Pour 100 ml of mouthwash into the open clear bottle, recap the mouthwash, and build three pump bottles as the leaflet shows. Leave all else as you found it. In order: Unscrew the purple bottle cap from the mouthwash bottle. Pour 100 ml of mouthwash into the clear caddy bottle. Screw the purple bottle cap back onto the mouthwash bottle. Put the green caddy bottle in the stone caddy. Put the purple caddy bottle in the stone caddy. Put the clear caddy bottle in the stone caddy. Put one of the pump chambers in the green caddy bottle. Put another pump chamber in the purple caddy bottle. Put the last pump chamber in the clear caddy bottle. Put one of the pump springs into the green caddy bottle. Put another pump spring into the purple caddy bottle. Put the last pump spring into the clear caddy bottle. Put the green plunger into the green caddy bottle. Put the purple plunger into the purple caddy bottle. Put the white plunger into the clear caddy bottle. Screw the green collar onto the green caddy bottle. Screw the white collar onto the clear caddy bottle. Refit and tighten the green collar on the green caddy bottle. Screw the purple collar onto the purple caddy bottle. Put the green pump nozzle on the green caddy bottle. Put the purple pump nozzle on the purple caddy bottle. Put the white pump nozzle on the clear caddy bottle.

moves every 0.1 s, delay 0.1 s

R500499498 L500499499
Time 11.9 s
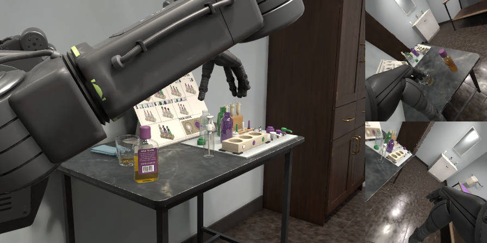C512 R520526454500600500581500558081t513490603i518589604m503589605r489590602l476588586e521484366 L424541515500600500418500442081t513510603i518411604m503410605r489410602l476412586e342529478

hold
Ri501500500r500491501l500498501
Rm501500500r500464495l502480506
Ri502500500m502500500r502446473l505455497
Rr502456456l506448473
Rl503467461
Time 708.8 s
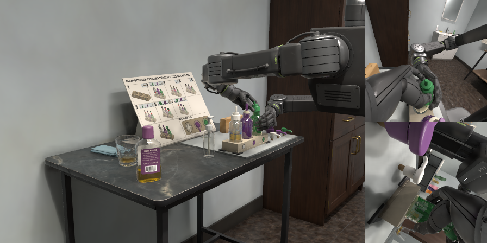C512 R570579614410530469533500405045t512510605i517567605m503567605r490567602l477574592e671554628 L569561613555567450440490420011t509471603i514433602m505463553r491464547l482465542e530518544

L502500498506500511500
L502500498506500511500
L502500498506500511500
L502501498506500509500
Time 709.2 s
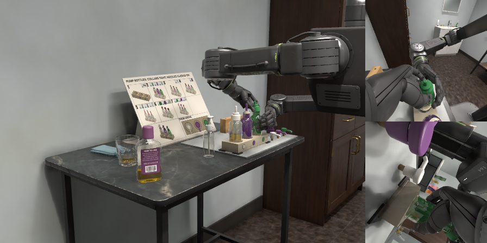C512 R570579614410530469533500405045t513510605i517567605m503567605r490567602l477574592e671554628 L569561613547576455441488420011t509471603i514433602m505463553r491464547l482465542e528514542

L501501498505500508500
L501501498504500506500
L500501498
hold
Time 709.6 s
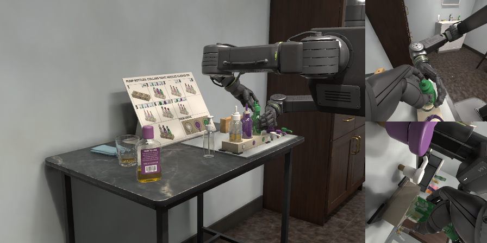C512 R570579614410530469533500405045t513510605i517567605m503567605r490567602l477574592e671554628 L569561613541581459442488419011t509471603i514433602m505463553r491464547l482465542e527512541

hold
L500502498500500501500
hold
hold
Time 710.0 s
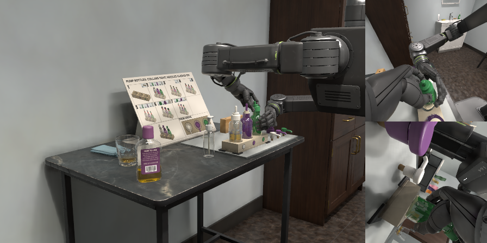C512 R570579614410530469533500405045t513510605i517567605m503567605r490567602l477574592e671554628 L569561613541581459442488419011t509471603i514433602m505463553r491464547l482465542e526511541

hold
hold
hold
hold
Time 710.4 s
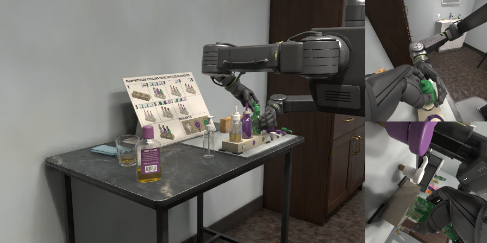C512 R570579614410530469533500405045t513510605i517567605m503567605r490567602l477574592e671554628 L569561613541582459442488419011t509471603i514433602m505463553r491464547l482465542e526511541

hold
Rt500503499
hold
hold
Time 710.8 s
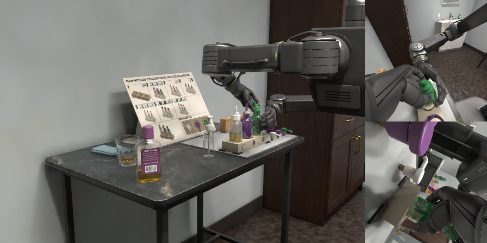C512 R570579614410530469533500405045t513510604i517567605m503567605r490567602l477574592e671554628 L569561613541582459442488419011t509471603i514433602m505463553r491464547l482465542e526511541

hold
hold
hold
hold
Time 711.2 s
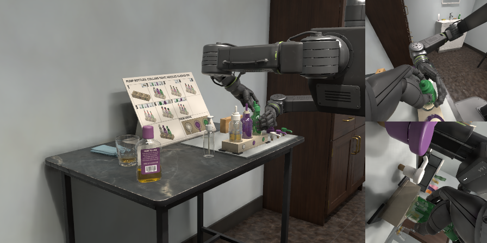C512 R570579614410530469533500405045t513510604i517567605m503567605r490567602l477574592e671554628 L569561613541582459442488419011t509471603i514433602m505463553r491464547l482465542e526511541

hold
hold
hold
hold
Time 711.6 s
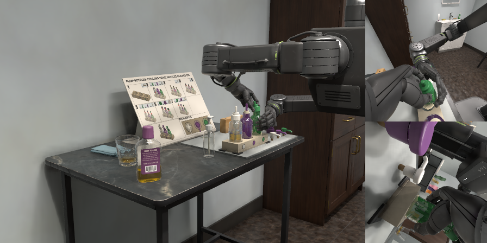C512 R570579614410530469533500405045t513510604i517567605m503567605r490567602l477574592e671554628 L569561613541582459442488419011t509471603i514433602m505463553r491464547l482465542e526511541

hold
hold
hold
hold
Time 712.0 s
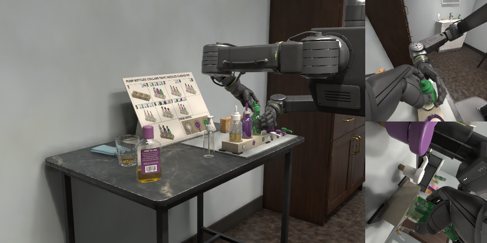C512 R570579614410530469533500405045t513510604i517567605m503567605r490567602l477574592e671554628 L569561613541582459442488419011t509471603i514433602m505463553r491464547l482465542e526511541

hold
hold
hold
hold
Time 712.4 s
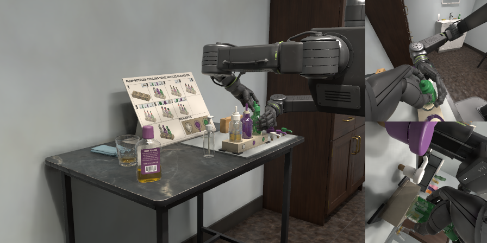C512 R570579614410530469533500405045t513510604i517567605m503567605r490567602l477574592e671554628 L569561613541582459442488419011t509471603i514433602m505463553r491464547l482465542e526511541

hold
hold
hold
hold
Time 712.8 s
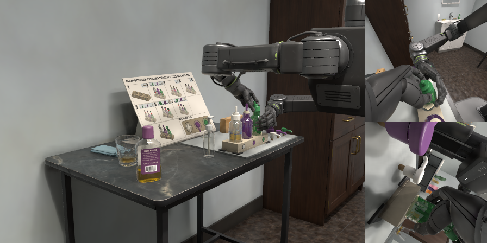C512 R570579614410530469533500405045t513510604i517567605m503567605r490567602l477574592e671554628 L569561613541582459442488419011t509471603i514433602m505463553r491464547l482465542e526511541

hold
hold
hold
hold
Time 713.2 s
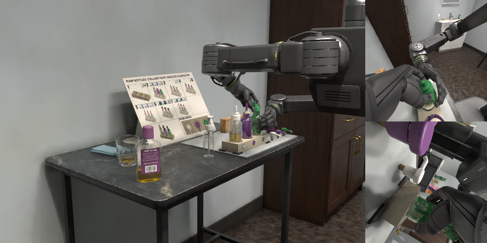C512 R570579614410530469533500405045t513510604i517567605m503567605r490567602l477574592e671554628 L569561613541582459442488419011t509471603i514433602m505463553r491464547l482465542e526511541

hold
hold
hold
hold
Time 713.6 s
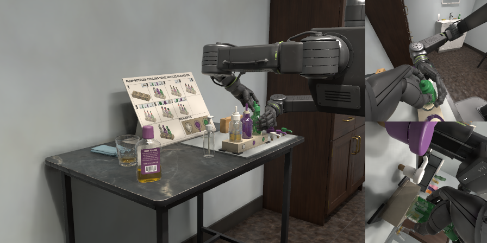C512 R570579614410530469533500405045t513510604i517567605m503567605r490567602l477574592e671554628 L569561613541582459442488419011t509471603i514433602m505463553r491464547l482465542e526511541

hold
hold
hold
hold
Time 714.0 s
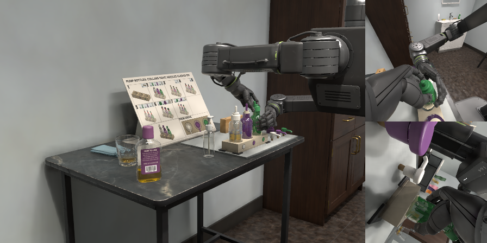C512 R570579614410530469533500405045t513510604i517567605m503567605r490567602l477574592e671554628 L569561613541582459442488419011t509471603i514433602m505463553r491464547l482465542e526511541

hold
hold
hold
hold
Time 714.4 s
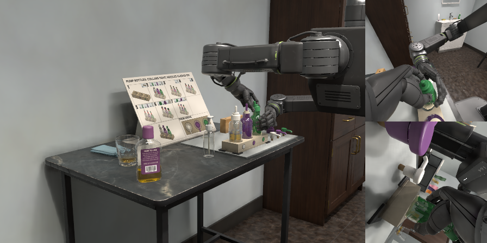C512 R570579614410530469533500405045t513510604i517567605m503567605r490567602l477574592e671554628 L569561613541582459442488419011t509471603i514433602m505463553r491464547l482465542e526511541

hold
hold
hold
hold
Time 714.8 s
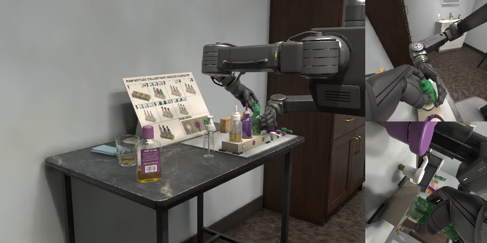C512 R570579614410530469533500405045t513510604i517567605m503567605r490567602l477574592e671554628 L569561613541582459442488419011t509471603i514433602m505463553r491464547l482465542e526511541

hold
hold
hold
hold
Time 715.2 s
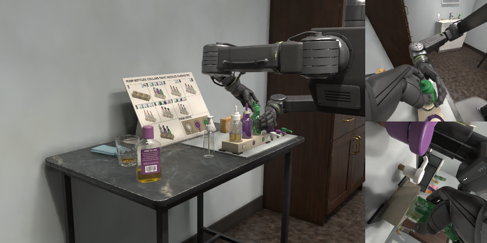C512 R570579614410530469533500405045t513510604i517567605m503567605r490567602l477574592e671554628 L569561613541582459442488419011t509471603i514433602m505463553r491464547l482465542e526511541

hold
hold
hold
hold
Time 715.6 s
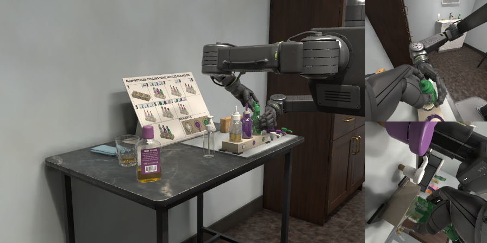C512 R570579614410530469533500405045t513510604i517567605m503567605r490567602l477574592e671554628 L569561613541582459442488419011t509471603i514433602m505463553r491464547l482465542e526511541

hold
hold
hold
hold
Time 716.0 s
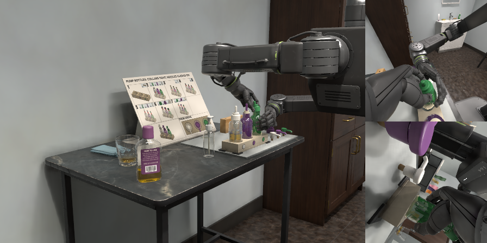C512 R570579614410530469533500405045t513510604i517567605m503567605r490567602l477574592e671554628 L569561613541582459442488419011t509471603i514433602m505463553r491464547l482465542e526511541

hold
hold
hold
hold
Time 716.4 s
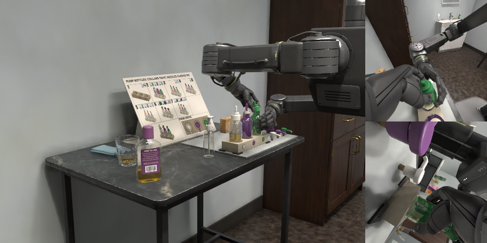C512 R570579614410530469533500405045t513510604i517567605m503567605r490567602l477574592e671554628 L569561613541582459442488419011t509471603i514433602m505463553r491464547l482465542e526511541

hold
hold
hold
hold
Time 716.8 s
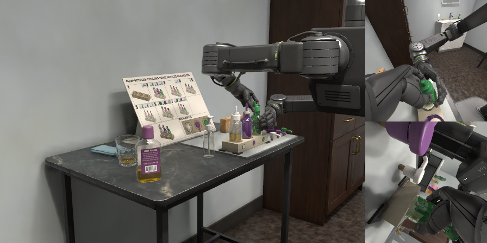C512 R570579614410530469533500405045t513510604i517567605m503567605r490567602l477574592e671554628 L569561613541582459442488419011t509471603i514433602m505463553r491464547l482465542e526511541

hold
hold
hold
hold
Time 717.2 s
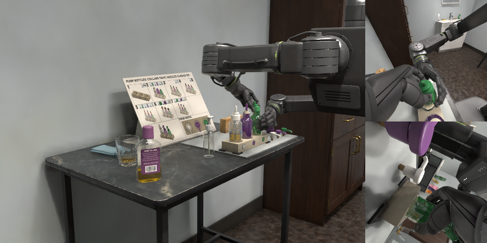C512 R570579614410530469533500405045t513510604i517567605m503567605r490567602l477574592e671554628 L569561613541582459442488419011t509471603i514433602m505463553r491464547l482465542e526511541

hold
hold
hold
hold
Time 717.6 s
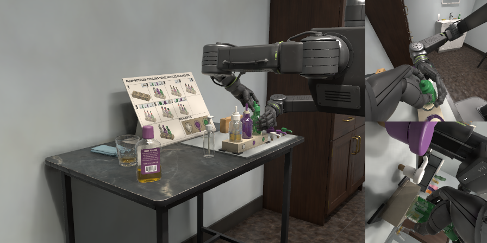C512 R570579614410530469533500405045t513510604i517567605m503567605r490567602l477574592e671554628 L569561613541582459442488419011t509471603i514433602m505463553r491464547l482465542e526511541

hold
hold
hold
hold
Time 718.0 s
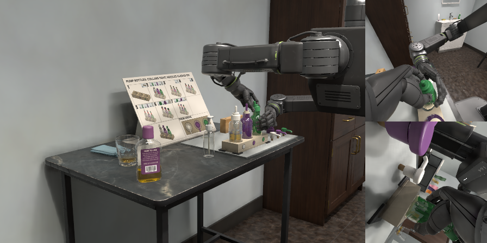C512 R570579614410530469533500405045t513510604i517567605m503567605r490567602l477574592e671554628 L569561613541582459442488419011t509471603i514433602m505463553r491464547l482465542e526511541

hold
hold
hold
hold
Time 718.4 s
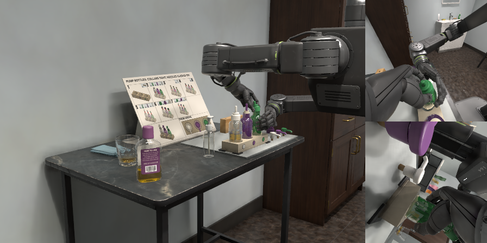C512 R570579614410530469533500405045t513510604i517567605m503567605r490567602l477574592e671554628 L569561613541582459442488419011t509471603i514433602m505463553r491464547l482465542e526511541

hold
hold
hold
hold
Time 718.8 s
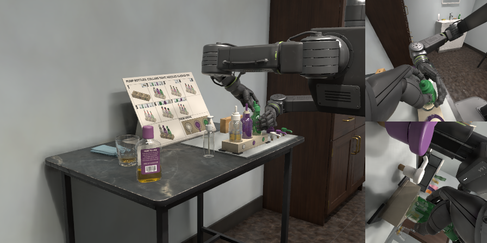C512 R570579614410530469533500405045t513510604i517567605m503567605r490567602l477574592e671554628 L569561613541582459442488419011t509471603i514433602m505463553r491464547l482465542e526511541

hold
hold
hold
hold
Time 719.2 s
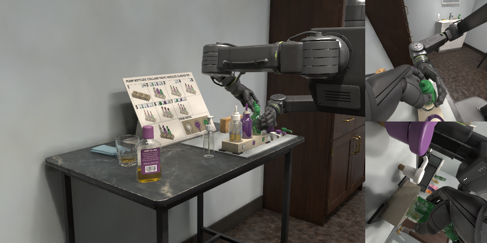C512 R570579614410530469533500405045t513510604i517567605m503567605r490567602l477574592e671554628 L569561613541582459442488419011t509471603i514433602m505463553r491464547l482465542e526511541

hold
hold
hold
hold
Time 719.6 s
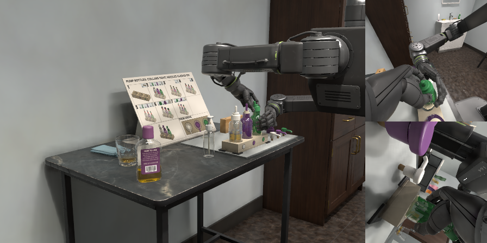C512 R570579614410530469533500405045t513510604i517567605m503567605r490567602l477574592e671554628 L569561613541582459442488419011t509471603i514433602m505463553r491464547l482465542e526511541

hold
hold
hold
hold
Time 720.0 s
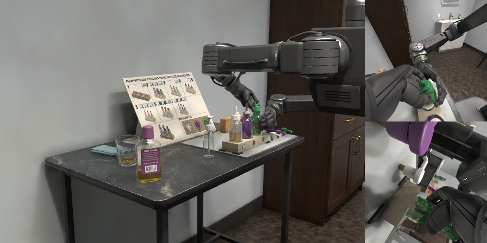C512 R570579614410530469533500405045t513510604i517567605m503567605r490567602l477574592e671554628 L569561613541582459442488419011t509471603i514433602m505463553r491464547l482465542e526511541

hold
hold
hold
hold
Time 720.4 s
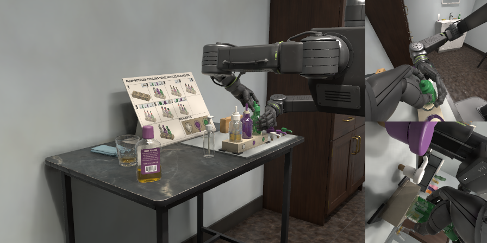C512 R570579614410530469533500405045t513510604i517567605m503567605r490567602l477574592e671554628 L569561613541582459442488419011t509471603i514433602m505463553r491464547l482465542e526511541

hold
hold
hold
hold
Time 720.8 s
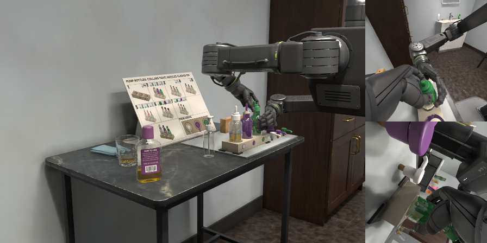C512 R570579614410530469533500405045t513510604i517567605m503567605r490567602l477574592e671554628 L569561613541582459442488419011t509471603i514433602m505463553r491464547l482465542e526511541

hold
hold
hold
hold
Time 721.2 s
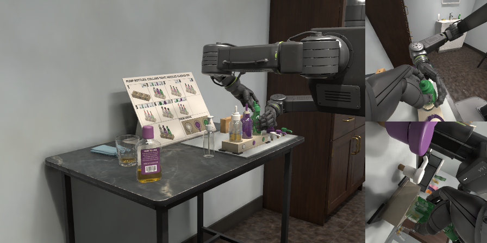C512 R570579614410530469533500405045t513510604i517567605m503567605r490567602l477574592e671554628 L569561613541582459442488419011t509471603i514433602m505463553r491464547l482465542e526511541

hold
hold
hold
hold
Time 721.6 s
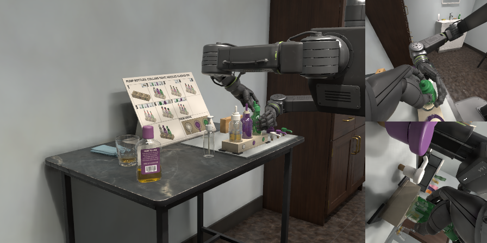C512 R570579614410530469533500405045t513510604i517567605m503567605r490567602l477574592e671554628 L569561613541582459442488419011t509471603i514433602m505463553r491464547l482465542e526511541

L501500498500500502500
L501499498501500502500
L502499497502500503500
L502500496503500504500
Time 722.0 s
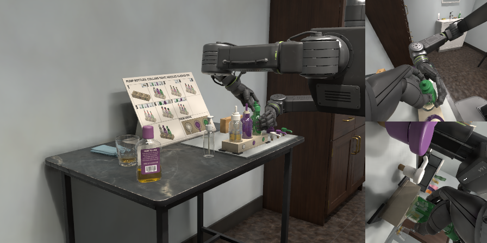C512 R570579614410530469533500405045t513510604i517567605m503567605r490567602l477574592e671554628 L570561613540583460443488419011t509471603i514433602m505463553r491464547l482465542e526511540

L502500496504500505500
L502501496504500505500
L502502497504500504500e498492499
L502503497503500504500
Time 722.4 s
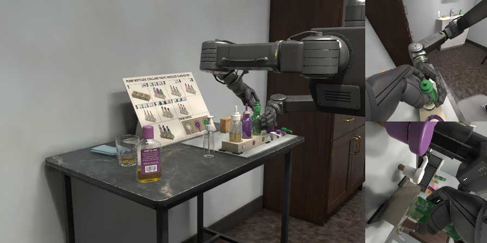C512 R570579614410530469533500405045t513510604i517567605m503567605r490567602l477574592e671554628 L570561613536586463443489418011t509471603i514433602m505463553r491464547l482465542e525509539

hold
L501503497
hold
L500503498
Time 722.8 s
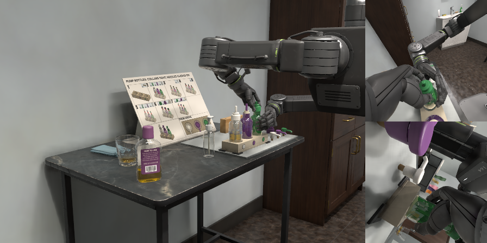C512 R570579614410530469533500405045t512510604i517567605m503567605r490567602l477574592e671554628 L570561613534587465444489418011t509471603i514433602m505463553r491464547l482465542e525507539

hold
hold
hold
hold
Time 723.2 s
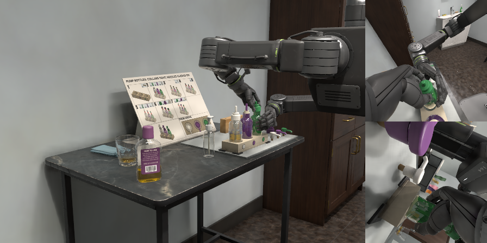C512 R570579614410530469533500405045t512510604i517567605m503567605r490567602l477574592e671554628 L570561613534587465444489418011t509471603i514433602m505463553r491464547l482465542e525507539

hold
hold
hold
hold
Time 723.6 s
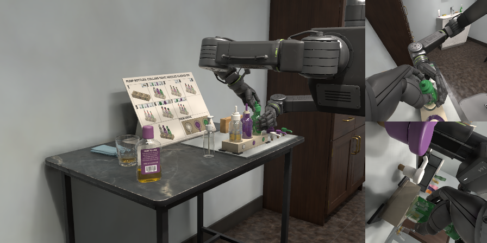C512 R570579614410530469533500405045t512510604i517567605m503567605r490567602l477574592e671554628 L570561613534587465444489418011t509471603i514433602m505463553r491464547l482465542e525507539

hold
hold
hold
hold
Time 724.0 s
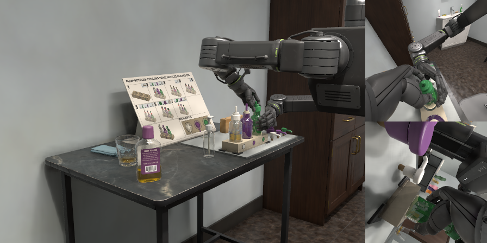C512 R570579614410530469533500405045t512510604i517567605m503567605r490567602l477574592e671554628 L570561613534587465444489418011t509471603i514433602m505463553r491464547l482465542e525507539

hold
hold
hold
hold
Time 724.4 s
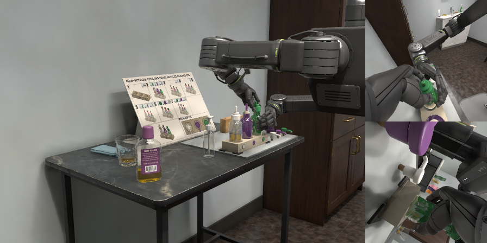C512 R570579614410530469533500405045t512510604i517567605m503567605r490567602l477574592e671554628 L570561613534587465444489418011t509471603i514433602m505463553r491464547l482465542e525507539

hold
hold
hold
hold
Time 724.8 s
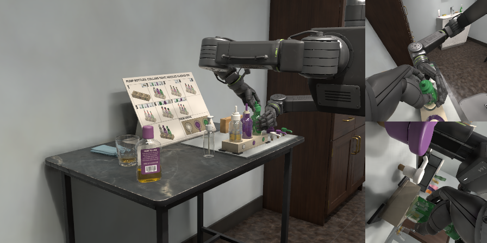C512 R570579614410530469533500405045t512510604i517567605m503567605r490567602l477574592e671554628 L570561613534587465444489418011t509471603i514433602m505463553r491464547l482465542e525507539

hold
hold
hold
hold
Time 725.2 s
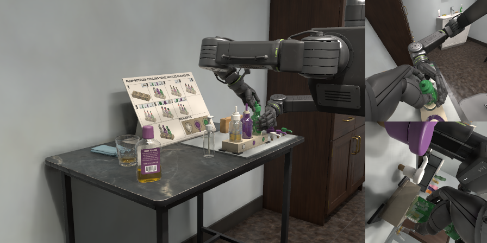C512 R570579614410530469533500405045t512510604i517567605m503567605r490567602l477574592e671554628 L570561613534587465444489418011t509471603i514433602m505463553r491464547l482465542e525507539

hold
hold
hold
hold
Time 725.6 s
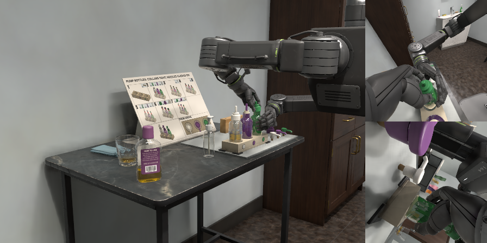C512 R570579614410530469533500405045t512510604i517567605m503567605r490567602l477574592e671554628 L570561613534587465444489418011t509471603i514433602m505463553r491464547l482465542e525507539

hold
hold
hold
hold
